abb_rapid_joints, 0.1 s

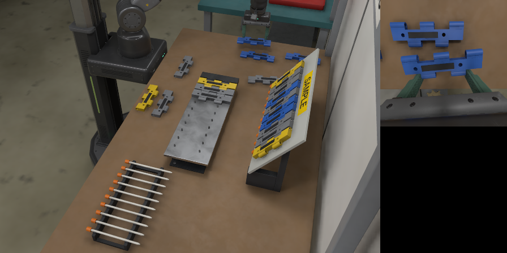R joints -28 47 79 0 53 115, 569 201 51, 1 0 -100, -100 -6 -1, 89. Torso joints 480. Base. Camera 740 -1357 1009, -21 68 -70, 96 29 -1
MoveAbsJ [-28.4,47.1,79.5,-0.2,53.0,115.2], vmax, fine, tool0;
g_MoveTo 88.5;
Set_torso [480.0];
Set_base [0.0,0.0,0.0];

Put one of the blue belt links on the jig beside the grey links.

MoveAbsJ [-23.1,42.9,83.5,0.0,53.7,97.8], vmax, fine, tool0;
g_MoveTo 76.5;
Set_base [-0.1,0.2,0.0];
